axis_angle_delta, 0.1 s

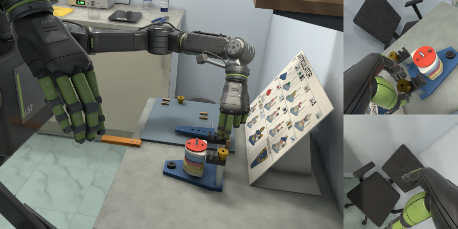R 357 -309 379, 0 0 -100, 86 -51 0, 96, tips 15 -12 123, 21 106 124, 4 106 125, -13 107 122, -28 104 102. L 571 135 123, 1 1 -100, -6 100 1, 29, tips 16 -25 124, 24 -69 126, 6 -68 125, -10 -43 56, -22 -42 51. Base. Camera 583 -726 645, -16 85 -49, 97 22 7

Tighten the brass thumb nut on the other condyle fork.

right position: -0.1 0.1 0.0; rotation: -0.72 -0.69 -0.05 0.1
left position: 0.0 0.1 0.0; rotation: -0.02 -0.01 1.00 22.8; thumb: 0.0 0.0 0.0; index: 0.0 0.0 0.0; middle: 0.0 0.0 0.0; ring: 0.0 0.1 0.2; little: 0.1 0.1 0.1
base: 0.0 0.0 0.0
